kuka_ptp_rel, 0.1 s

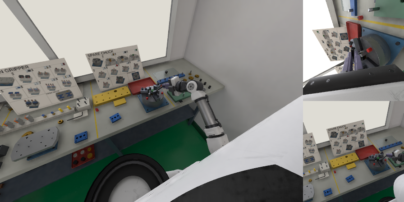R joints 107 62 -73 107 94 -59 60, 687 -350 1000, 83 26 -50, -48 -14 -87, 7. Torso joints 666. Base. Head -26 49. Camera 241 -34 1455, 60 -29 -75, -44 -90 0

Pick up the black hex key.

PTP_REL {A1 0.17, A2 -0.16, A3 -0.13, A4 0.18, A5 -0.12, A6 0.02, A7 -0.01}
GRIP(0.3)
